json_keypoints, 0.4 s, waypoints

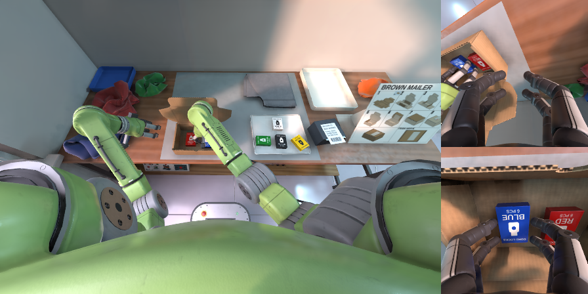R 483 75 28, 14 0 -99, 1 100 0, 56, tips 18 -37 147, 18 35 146, -18 35 146, -18 -36 147. L 465 307 149, 45 -25 -86, 42 90 -4, 29, tips 18 23 147, 18 -23 147, -18 -23 147, -18 22 147. Base. Head 0 64. Camera 94 2 725, 44 0 -90, 0 -100 0
{"right": {"points": [465.8, 74.5, 147.1, 482.7, 36.6, 28.3, 483.2, 112.5, 28.4], "thumb": [18.4, -36.6, 146.7], "index": [18.4, 35.4, 146.4], "middle": [-18.4, 35.5, 146.5], "ring": [-18.4, -35.7, 146.6]}, "left": {"points": [410.9, 337.4, 251.6, 475.8, 329.6, 148.0, 454.9, 285.0, 149.9], "thumb": [18.2, 22.6, 146.9], "index": [18.4, -22.6, 146.8], "middle": [-18.4, -22.7, 146.9], "ring": [-18.4, 22.3, 147.1]}, "base": [0.0, 0.0, 0.000], "head": [0.001, 1.116]}

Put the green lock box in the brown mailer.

{"right": {"points": [462.7, 75.6, 185.5, 479.6, 37.5, 66.7, 480.1, 113.7, 66.7], "thumb": [18.4, -37.0, 146.7], "index": [18.4, 36.1, 146.4], "middle": [-18.4, 35.7, 146.6], "ring": [-18.4, -36.4, 146.7]}, "left": {"points": [410.9, 337.0, 251.7, 475.8, 329.5, 148.1, 454.8, 284.8, 150.0], "thumb": [18.2, 22.7, 146.9], "index": [18.4, -22.0, 146.7], "middle": [-18.4, -22.2, 146.8], "ring": [-18.4, 22.4, 147.1]}, "base": [0.1, -0.1, 0.000]}
